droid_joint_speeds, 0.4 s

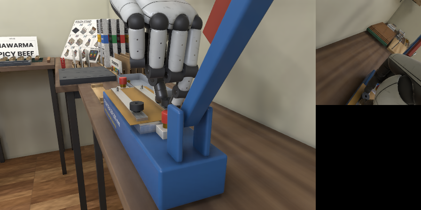R joints 5 2 94 -63 89 55, 572 -167 102, 2 0 -100, 19 -98 0, 5, tips 21 48 177, 22 85 178, 9 64 89, -14 61 80, -31 59 72. Torso joints 204. Base. Camera 411 -507 205, 37 88 -31, 92 -39 0

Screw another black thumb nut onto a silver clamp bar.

[-0.02, 0.06, -0.07, -0.07, 0.16, 0.08, 1.00, 0.000, 0.000, 0.000, 0.000, 0.000, 0.000, 0.000, 0.000, 0.000, 0.000, 0.000, 0.000, 0.000, 0.000, 0.000, 0.000, 0.000, 0.000, 0.000]
